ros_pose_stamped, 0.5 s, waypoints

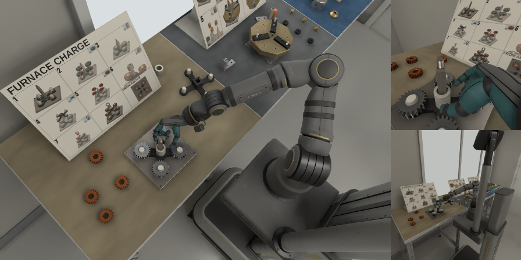R 429 202 68, -22 62 -75, 94 33 0, 29, tips 12 11 105, 12 67 105, 5 37 62. Base. Camera 192 429 912, 21 -36 -91, -73 -68 10
pose: {position: {x: 0.4289, y: 0.2019, z: 0.0677}, orientation: {x: -0.541, y: -0.763, z: -0.202, w: 0.290}}
gripper: {position: 0.0287}
thumb: {thumb_x: 0.0123, thumb_y: 0.0107, thumb_z: 0.1046}
index: {index_x: 0.0122, index_y: 0.0672, index_z: 0.1053}
middle: {middle_x: 0.0054, middle_y: 0.0369, middle_z: 0.0618}
base: {forward: 0.0000, left: 0.0000, turn_left: 0.000}

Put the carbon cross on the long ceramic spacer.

pose: {position: {x: 0.4804, y: 0.0059, z: 0.0860}, orientation: {x: -0.674, y: -0.659, z: -0.239, w: 0.234}}
gripper: {position: 0.0291}
thumb: {thumb_x: 0.0126, thumb_y: 0.0112, thumb_z: 0.1046}
index: {index_x: 0.0120, index_y: 0.0670, index_z: 0.1053}
middle: {middle_x: 0.0054, middle_y: 0.0369, middle_z: 0.0620}
base: {forward: 0.0000, left: -0.0003, turn_left: 0.000}
